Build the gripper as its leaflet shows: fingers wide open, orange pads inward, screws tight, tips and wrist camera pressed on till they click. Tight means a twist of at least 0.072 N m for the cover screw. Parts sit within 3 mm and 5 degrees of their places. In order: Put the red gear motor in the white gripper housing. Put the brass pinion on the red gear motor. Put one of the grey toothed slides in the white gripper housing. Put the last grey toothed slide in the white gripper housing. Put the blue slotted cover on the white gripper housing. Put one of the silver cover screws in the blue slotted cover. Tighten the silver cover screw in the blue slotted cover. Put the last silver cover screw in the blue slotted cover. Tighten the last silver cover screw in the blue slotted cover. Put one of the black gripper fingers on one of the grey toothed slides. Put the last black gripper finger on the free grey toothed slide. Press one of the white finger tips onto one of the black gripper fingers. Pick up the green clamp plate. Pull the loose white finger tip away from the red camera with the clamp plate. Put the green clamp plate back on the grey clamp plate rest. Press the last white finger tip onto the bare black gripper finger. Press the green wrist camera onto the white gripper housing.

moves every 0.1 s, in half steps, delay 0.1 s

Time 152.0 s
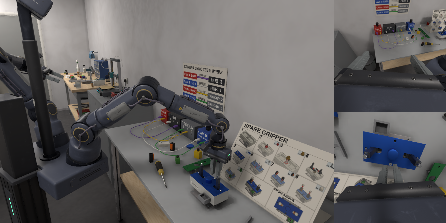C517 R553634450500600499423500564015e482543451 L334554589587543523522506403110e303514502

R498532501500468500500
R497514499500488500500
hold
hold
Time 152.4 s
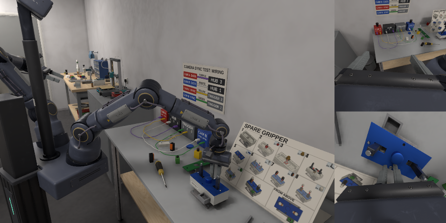C517 R553640450500600499412500547015e483546450 L334554589587544523522506403110e303514502

R498498501500500500485
hold
hold
hold
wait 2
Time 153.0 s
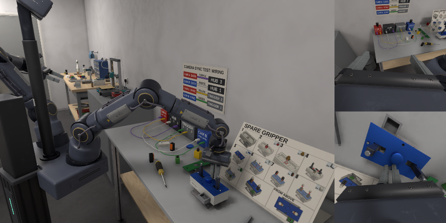C517 R553640450499600500412499547008e483546450 L334554589587543523523506403110e303514502

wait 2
R500498500499540498500
R500498500499578498500
R500498500500594500500
R498498501500492500500
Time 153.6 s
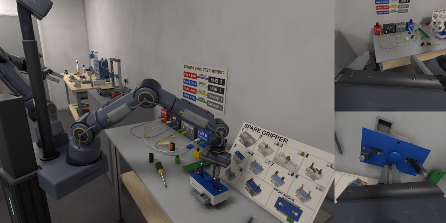C517 R553640450500600500427500569008e483545451 L334554589587543523523506403110e303514502

hold
hold
hold
hold
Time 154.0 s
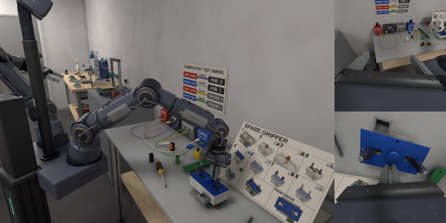C517 R553640451500600500425500566008e483545451 L334554589587544523523506403110e303514502

R497498499500542500500
R497498499500584500500
R497498499500602500500
R498498501498602501500
